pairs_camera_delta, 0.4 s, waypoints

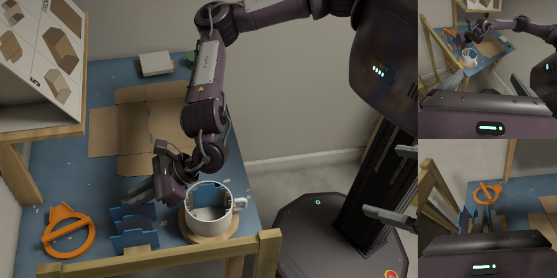R -164 130 923, -81 47 34, -16 -75 64, 16. L 285 66 659, -59 -11 80, 57 -76 31, 110. Camera 903, 1 -66 -76

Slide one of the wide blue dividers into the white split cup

R: position x=-10 y=+10 z=+9 rotation rx=-0.2 ry=-0.1 rz=-0.1 | L: position x=+0 y=+0 z=+0 rotation rx=-0.1 ry=+0.0 rz=+0.0
